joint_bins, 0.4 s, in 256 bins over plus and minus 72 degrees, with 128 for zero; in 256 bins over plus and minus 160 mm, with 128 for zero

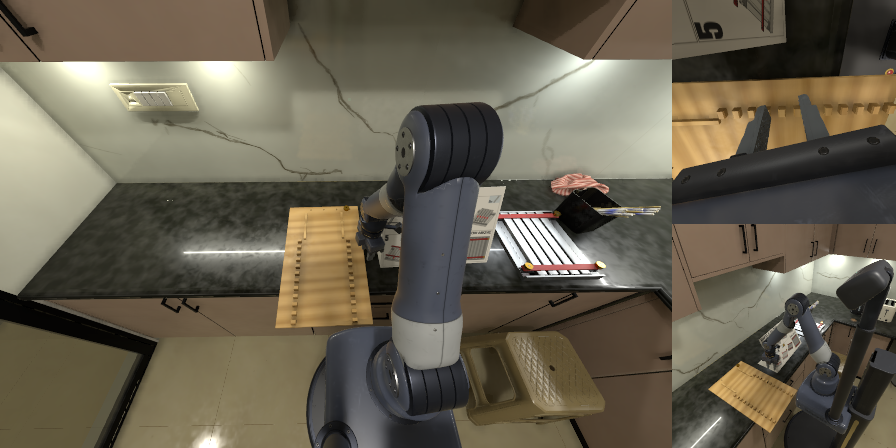R joints -7 37 107 -1 36 81, 425 44 116, 0 -1 -100, -96 -29 0, 36. Torso joints 575. Base. Head 0 52. Camera 16 154 787, 62 0 -78, 0 -100 0

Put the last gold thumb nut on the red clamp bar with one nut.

123 148 95 128 141 133 84 128 128 128 128 128 128
